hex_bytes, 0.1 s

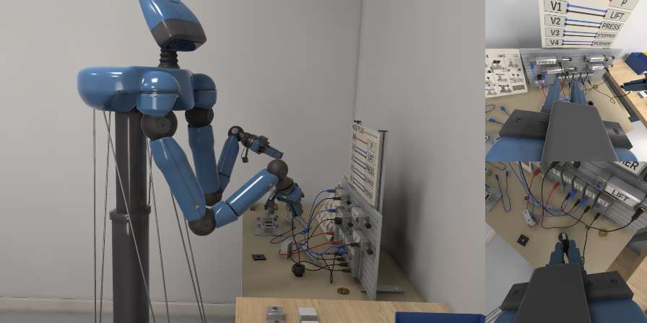R 222 495 1786, 40 80 45, 74 0 -67, 14. L 172 339 2144, 87 37 -32, -34 0 -94, 24. Base. Camera 785, 1 17 99, 100 -3 0

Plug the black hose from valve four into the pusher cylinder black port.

85F8657D777A7FB8BBFFF800800800800800800BFE800800800
